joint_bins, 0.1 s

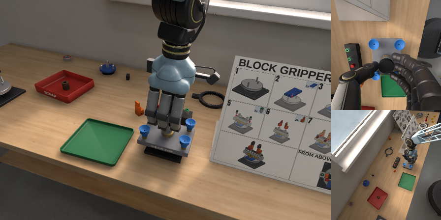R joints -25 35 -34 106 26 47 161, 701 0 122, 1 1 -100, -100 5 -1, 38, tips 0 -30 176, 30 22 177, 0 31 179, -30 23 177. Torso joints 505. Camera 283 -93 473, 77 19 -61, 29 -96 6

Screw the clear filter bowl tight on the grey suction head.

128 128 128 128 128 128 128 41 128 121 130 128 128 128 128 135 130 128 128 128 128
